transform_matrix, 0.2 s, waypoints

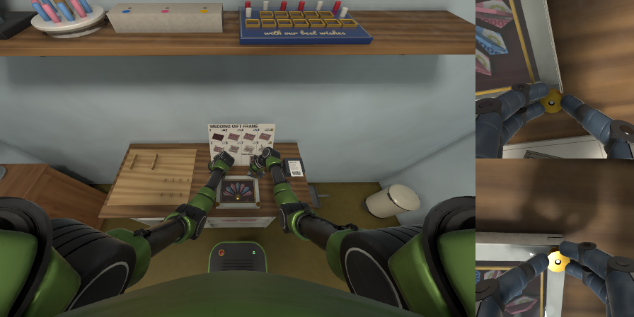R 566 -115 864, 1 -5 -100, 14 -99 5, 12, tips 0 -14 143, 12 13 145, -12 17 146. L 563 123 866, -1 -4 -100, 27 96 -4, 13, tips 0 15 144, 12 -14 146, -12 -17 146. Base. Head 0 57. Camera 125 1 1786, 53 0 -85, 0 -100 0
right matrix: 0.989 0.145 0.009 0.566 0.145 -0.988 -0.050 -0.115 0.002 0.051 -0.999 0.864; gripper: 0.012; thumb: 0.000 -0.014 0.143; index: 0.012 0.013 0.145; middle: -0.012 0.017 0.146
left matrix: -0.962 0.274 -0.012 0.563 0.275 0.961 -0.040 0.123 0.001 -0.041 -0.999 0.866; gripper: 0.013; thumb: 0.000 0.015 0.144; index: 0.012 -0.014 0.146; middle: -0.012 -0.017 0.146
base: 0.000 0.000 0.000
head: -0.002 1.001

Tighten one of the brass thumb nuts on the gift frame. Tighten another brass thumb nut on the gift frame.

right matrix: 0.990 0.143 0.009 0.565 0.143 -0.988 -0.050 -0.116 0.001 0.051 -0.999 0.865; gripper: 0.000; thumb: 0.000 0.006 0.133; index: 0.012 -0.001 0.139; middle: -0.012 -0.004 0.137
left matrix: -0.960 0.280 -0.007 0.564 0.280 0.959 -0.039 0.122 -0.005 -0.040 -0.999 0.866; gripper: 0.000; thumb: 0.000 -0.006 0.134; index: 0.012 0.002 0.139; middle: -0.012 0.002 0.139
